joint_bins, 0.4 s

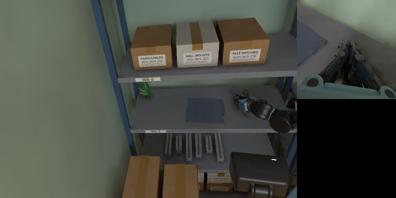R joints -93 2 131 -50 36 -127, 331 661 30, 39 84 -38, 91 -41 3, 3. Camera -683 70 958, 43 66 -62, 77 -62 -12

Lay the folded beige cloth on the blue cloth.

123 121 119 99 128 160 0
